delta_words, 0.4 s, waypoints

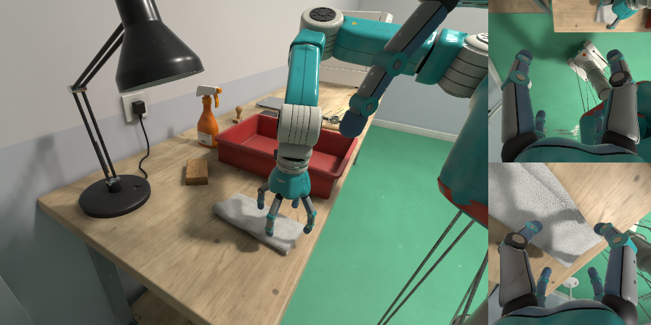R 104 370 409, 1 100 1, 80 0 -60, 100, tips 0 -58 124, 54 0 125, 0 55 125, -55 0 125. L 152 61 185, 0 100 0, -24 0 97, 126, tips 0 73 123, 73 0 123, 0 -73 123, -73 0 123. Camera 422, 2 50 86, 100 -5 0

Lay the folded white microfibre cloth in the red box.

R right 1 down 3 near 2 tipaway 0 close 5t500505499i498500498m500498498r502500498 L right 0
